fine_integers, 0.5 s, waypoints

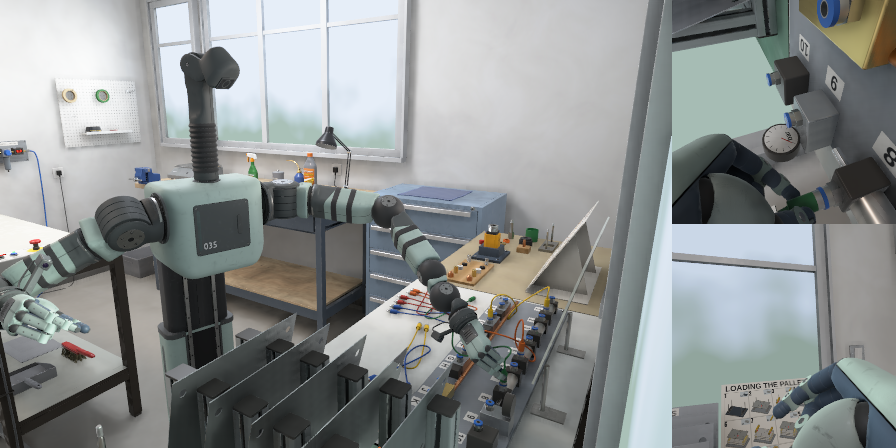R 447 -388 320, 57 72 -41, 81 -38 46, 17, tips 13 19 105, 13 60 105, 5 37 62, -8 34 55. L 709 330 83, 66 40 -64, -58 81 -8, 2, tips 14 -30 104, 13 -50 105, 6 -38 53, -9 -37 47. Base. Camera 1168 -483 632, -75 61 -25, 63 78 -1
44710,-38822,31994,-18709,-16221,-15795,1674,1268,1876,10489,1265,5950,10535,507,3669,6209,-812,3396,5528,70888,32964,8278,-7326,21514,2374,164,1431,-2959,10386,1314,-4978,10494,576,-3788,5305,-879,-3652,4680,0,0,0

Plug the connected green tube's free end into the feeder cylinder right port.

44815,-38724,31991,-18717,-16224,-15778,1663,1240,1915,10445,1266,5952,10515,513,3604,6191,-814,3415,5449,69648,32201,9689,-7343,21575,2401,592,1446,-2563,10395,1294,-5350,10477,573,-3791,5322,-876,-3607,4718,-1,-5,-2
